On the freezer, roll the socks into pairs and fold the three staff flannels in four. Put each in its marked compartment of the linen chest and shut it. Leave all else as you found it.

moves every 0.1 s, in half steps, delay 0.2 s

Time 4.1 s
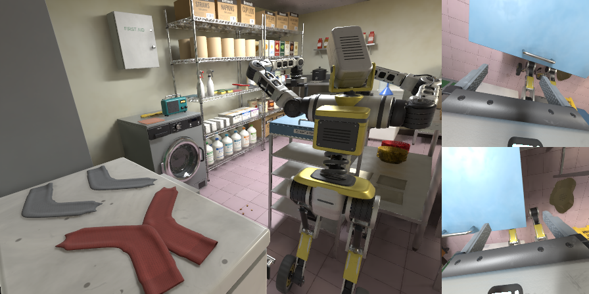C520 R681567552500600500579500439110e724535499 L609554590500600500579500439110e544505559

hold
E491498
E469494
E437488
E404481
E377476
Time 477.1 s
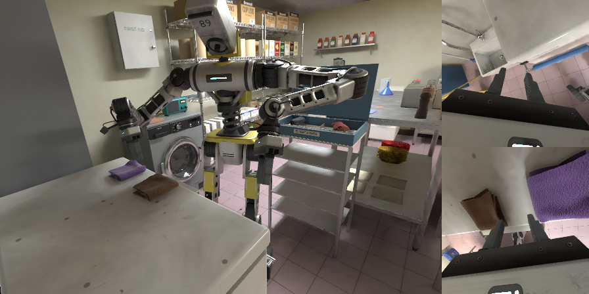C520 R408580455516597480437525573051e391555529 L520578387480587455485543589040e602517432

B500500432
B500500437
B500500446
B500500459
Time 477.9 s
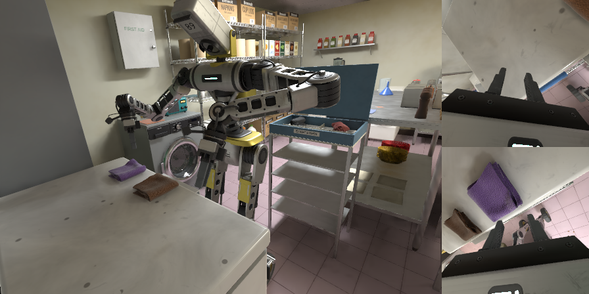C520 R393580488509597476462526589051e400554567 L478578389467587463514543589040e567517405

hold
hold
R500500497501498502500 L498500501503496500500
R500500494e490490495 L495500504507492499505
R501500489504494502500e484486487 L490502506513486500500
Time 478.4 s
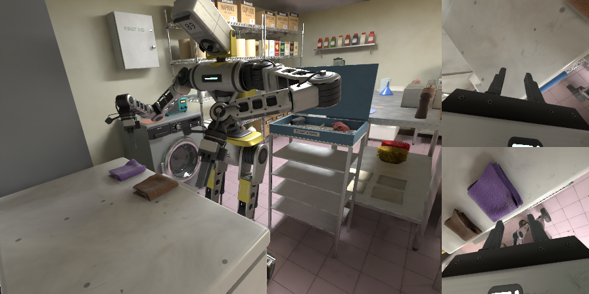C520 R393580488509597476462525589051e400554566 L479578389467587463513543589040e568517405

R500500484508492503500e482486476 L485502513519480497500
R500502482510492505500e484488469 L480504514521478497500
R500502482510492505500e487490469 L477504517521478497500
R501502480508490503500e488492468 L477504520521478497500
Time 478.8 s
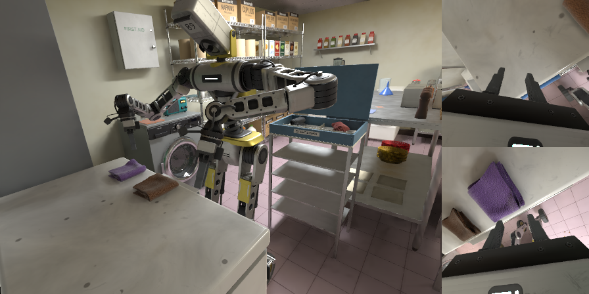C520 R393580485508598480458522588051e397552563 L477578391471590468504534594045e564518404

R502502477507490505500e488492468 L476504521520476499504
R503504476507490505500e490492467 L476504521520476499500
R506504476508492503500e490492464 L474504522523478499500
R505504475508492503500e491492462 L470504523523478499500
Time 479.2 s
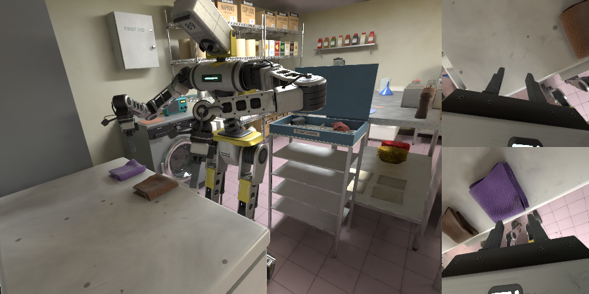C520 R393581481506599487452514586051e395550556 L472579395477595479488519597049e556519402

R502502475508490506500e491490462 L470504523521478497500
R505502475508490506500e490484464 L468504525521478497500
R508504475508492503500e488480465 L465506527520476499504
R506504474508492503500e490478464 L465508530520476499500
